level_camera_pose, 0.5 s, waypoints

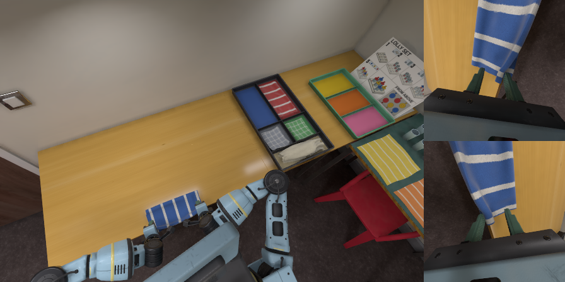R -14 1086 203, -22 83 51, -34 -56 76, 44. L -224 1083 111, -22 83 51, 34 55 -76, 43. Base. Camera 1943, 4 89 46, 100 -4 0
R496771301478583551466444576044 L444771278478583551534555424043 B500500500

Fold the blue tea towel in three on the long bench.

R496771301478583551466445576041
